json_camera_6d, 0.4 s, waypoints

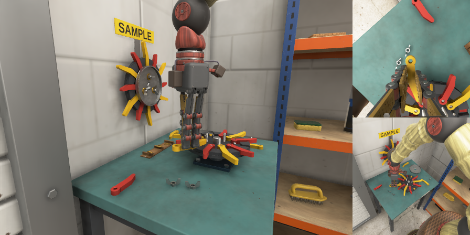R 29 53 469, -1 98 21, -43 -19 88, 15. Base. Camera 260, 0 -98 -21
{"arm": {"position": [0.029, 0.053, 0.469], "rotation": [-0.902, 0.080, -0.424, -0.431, -0.194, 0.881], "gripper": 0.015}, "base": [0.000, 0.000, 0.000]}

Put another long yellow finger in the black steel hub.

{"arm": {"position": [0.156, 0.047, 0.493], "rotation": [-0.995, -0.021, 0.099, 0.101, -0.204, 0.974], "gripper": 0.010}, "base": [0.000, 0.000, 0.000]}
